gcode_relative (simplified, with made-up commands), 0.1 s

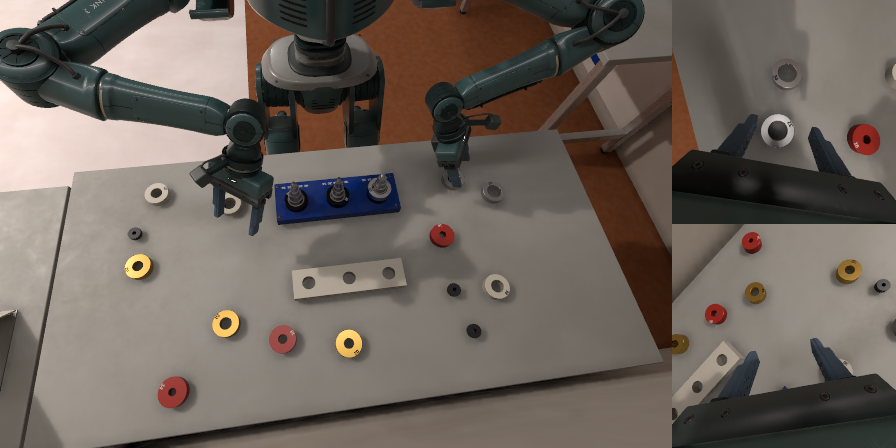R 425 -217 142, 41 -28 -87, -58 -81 -2, 72. L 316 305 64, 25 43 -87, 87 -50 1, 71. Base. Camera 729 -79 787, -39 8 -92, 13 99 3

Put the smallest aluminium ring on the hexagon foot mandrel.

T1 G91 G1 X-15.7 Y-16.8 Z-3.6 A-0.4 B-0.1 C-2.3 S71.8
